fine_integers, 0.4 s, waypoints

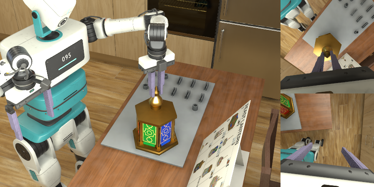R 274 -291 1167, 0 0 -100, 0 -100 0, 128. L 489 124 1136, 0 0 -100, 42 91 0, 25. Base. Camera 1096 -835 1997, -46 65 -61, 82 57 -1
27427,-29069,116725,-31415,0,0,12800,48881,12396,113579,6831,30632,4,2518,0,0,0

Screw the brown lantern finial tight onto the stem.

27408,-28996,116705,-31416,0,1,12800,48862,12418,113606,7840,30386,9,3918,19,-1,2
